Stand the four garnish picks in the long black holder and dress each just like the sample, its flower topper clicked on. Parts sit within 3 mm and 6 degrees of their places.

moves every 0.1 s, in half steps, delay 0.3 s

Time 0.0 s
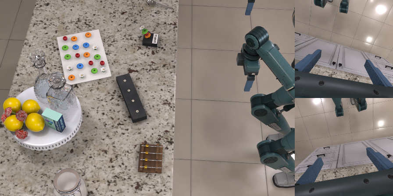C556 R606815582500600500499500400110e647795634 L595826495499600499499499400110e643805450

hold
R500496500 L500496500
R500484500e500484500 L500484500e500484500
R500470500e500468500 L500470500e500468500
R500458500e500460500 L500458500e500458500
R500450500e501456496 L500450500e499456504
R500448500e501456496 L500448500e499454504
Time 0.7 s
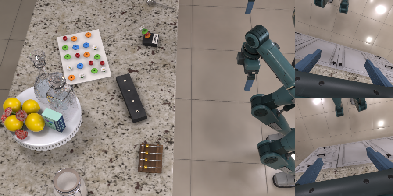C556 R606812582500600500499500400110e647794634 L594823495499600499499499400110e643804450

R500456500e500458500 L500456500e499458502
R500462500e499460502 L500460500e500460500
R500462500e499460502 L500462500e501460498
R500458500e500458500 L500460500e500458500
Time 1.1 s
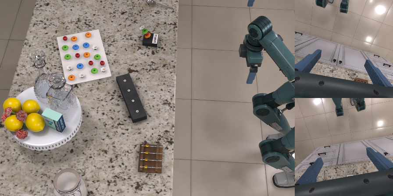C556 R606801582500600500499500400110e648784633 L595813495499600499499499400110e643794450

R500458500e500458500 L500458500e500458500
R500460500e500458500 L500460500e500460500
R500460500e500460500 L500460500e500460500
R500464500e500460503 L500464500e500462497
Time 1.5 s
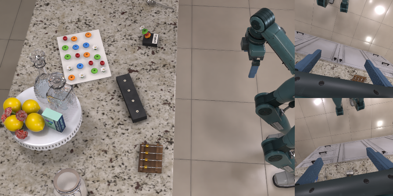C556 R606792582500600500499500400110e647776633 L595804495499600499499499400110e643785450

R500476500e499466507 L500476500e499468494
hold
hold
hold
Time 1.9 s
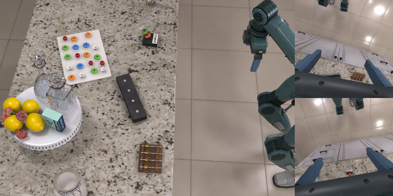C556 R606784582500600500499500400110e648767634 L595796495499600499499499400110e643777450

hold
hold
B501500501
B503498506
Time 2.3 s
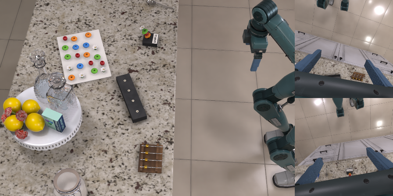C556 R606784582500600500499500400110e647765634 L594796495499600499500499400110e643775449

B508495515
B514492526
B519490536
B524488544
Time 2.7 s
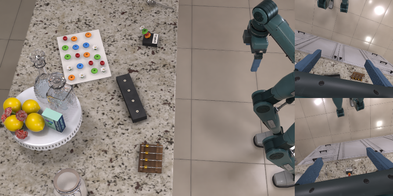C556 R605784581500600500500500400110e646765634 L594796494499600499501499400110e643775449

B528486552
B532484560
B535483565
B538482570
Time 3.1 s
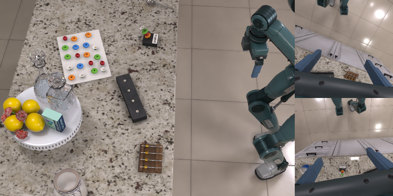C556 R593784574500600500512500401110e630765632 L592796487499600499512499401110e645775448

B541480575
B543479580
B545479581
B544480581
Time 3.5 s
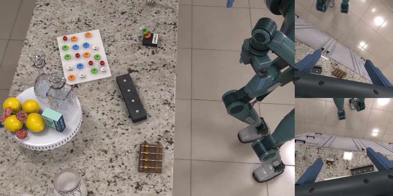C556 R574784558500600500531500405110e600765623 L591796473499600499532499405110e650775445

B544480581
B542480578
B541480575
B539481572
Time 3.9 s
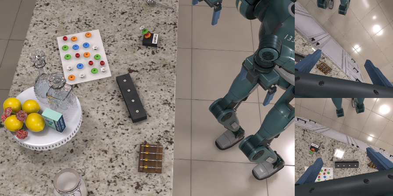C556 R555784535500600500554500416110e565765604 L592796456500600499554499416110e657775444

B536483566
B532484559
B527486551
B523488545
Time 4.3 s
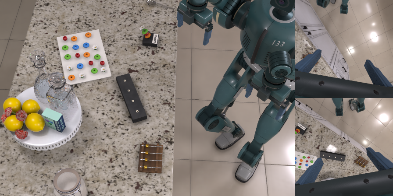C556 R544784510500600500571500430110e537765579 L597796441500600499571499430110e663775444

B519490536
B514492526
B509495516
hold
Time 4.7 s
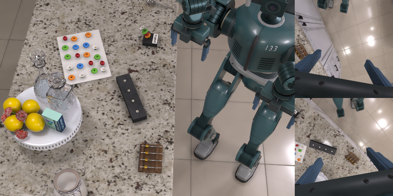C556 R540784492500600500581500441110e522765558 L603796432500600499581499441110e668775444

hold
hold
hold
hold
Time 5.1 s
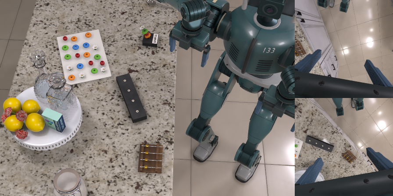C556 R539784487500600500583500444110e517765550 L605796429500600499583499445110e669775445

hold
R496508492500504503500
R486526476501516506500
R473552453501534511500
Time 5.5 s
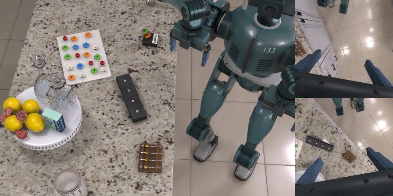C556 R539784487500600500583500444110e517765550 L605796430500600499583499445110e669775445

R461578433501548518500e499524450
R451604417500558526500e498536435
R442624413498562532500e501542429
R439640413493564538500e502548427
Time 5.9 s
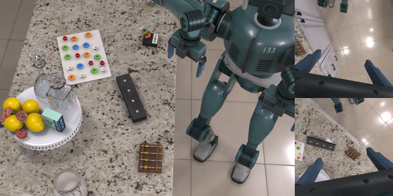C556 R535792480494600502572505430110e518766547 L605796430500600499583499445110e669775445

R441646420487560541500e505556427
R448642428482550542500e507560434
R455634438479540539500e509560441
R466616450478530534500e510554449
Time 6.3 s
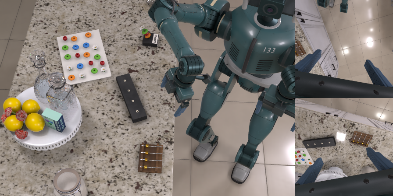C556 R522820461472596507530516406110e518775532 L605796430500600499583499445110e669775445

R479594463480520528500e508546461
R488568473485512519500
R495540483490506510500
R498514493493502505500
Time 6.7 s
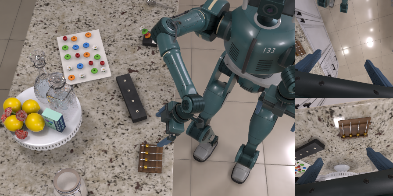C556 R514845449451587506502508400110e520787519 L605796430500600499583499445110e669775445

hold
R500500500500500500500
hold
R500502500500500500460
